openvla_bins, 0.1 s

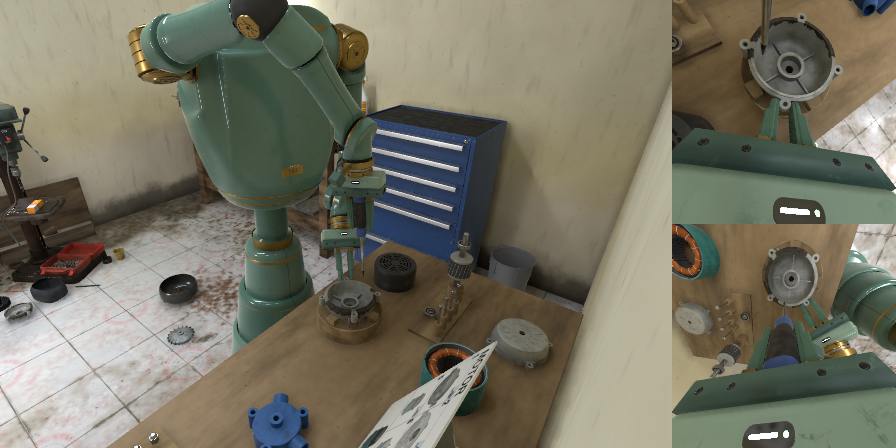R 58 -1 900, 8 91 41, -94 -7 34, 29. L 25 134 1011, 7 98 -20, -99 4 -12, 15. Base. Camera 676, 1 -88 -47

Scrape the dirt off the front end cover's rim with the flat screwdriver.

124 130 127 127 105 119 44 128 128 128 128 128 128 1 128 128 128
